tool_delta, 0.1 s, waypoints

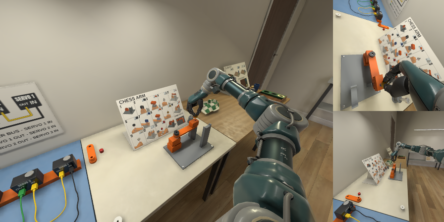R 163 399 589, 13 99 -4, -98 14 15, 4, tips 14 37 124, 23 54 126, 6 59 124, -10 43 56, -22 42 51. Base. Head -44 33. Camera 1368, 0 54 84, 100 0 0

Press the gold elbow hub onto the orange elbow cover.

R501502509500500500496t503515495i498492497m500495498r500500500l501499501 B500501500 E500500
